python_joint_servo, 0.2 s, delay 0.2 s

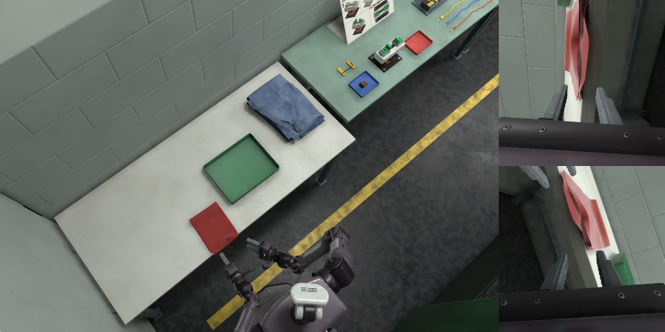R joints 26 36 -104 82 60 -10 -18, 455 -83 16, 89 39 -22, 33 -24 91, 40. L joints 5 17 -69 71 59 -3 -56, 486 68 9, 98 -7 -17, -17 2 -98, 40. Torso joints 817. Base. Camera 145 190 2206, 28 -23 -93, -62 -78 1
right.servo_j([0.454, 0.636, -1.824, 1.440, 1.044, -0.176, -0.312])
right.gripper.move(0.040)
left.servo_j([0.079, 0.291, -1.213, 1.238, 1.035, -0.055, -0.980])
left.gripper.move(0.040)
torso.move(0.817)
base.move(0.000, 0.000, 0.000)

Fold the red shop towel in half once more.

right.servo_j([0.419, 0.456, -1.768, 1.293, 1.147, -0.334, -0.550])
left.servo_j([0.091, 0.279, -1.201, 1.219, 1.025, -0.060, -0.975])
